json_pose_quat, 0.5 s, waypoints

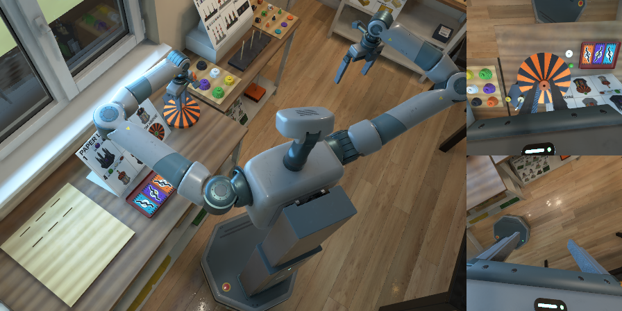R 360 -484 475, 0 0 -100, 0 -100 0, 128. L 597 177 290, 0 0 -100, -63 77 0, 27. Base. Camera -291 456 1490, 42 -28 -87, -41 -91 9
{"right": {"position": [0.360, -0.484, 0.475], "rotation": [0.001, -1.000, 0.000, 0.001], "gripper": 0.128}, "left": {"position": [0.597, 0.177, 0.290], "rotation": [0.002, 0.336, -0.942, 0.000], "gripper": 0.027}, "base": [0.000, 0.000, 0.000]}

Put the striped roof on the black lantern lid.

{"left": {"position": [0.732, 0.188, 0.329], "rotation": [0.002, 0.552, -0.834, -0.001], "gripper": 0.000}}
